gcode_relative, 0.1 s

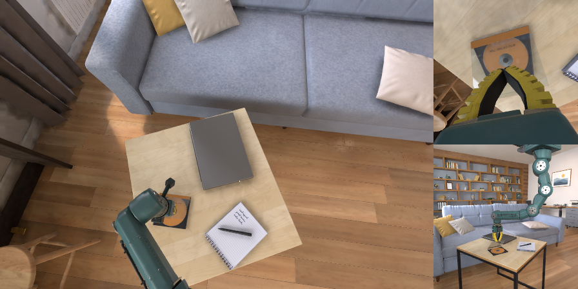R 278 194 688, 1 0 -100, 0 -100 0, 0. Base. Camera 256 6 1474, 36 4 -93, 11 -99 0

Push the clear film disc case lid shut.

G91 G1 X-8.4 Y-0.1 Z-14.2 A0.0 B0.0 C0.0 S0.3
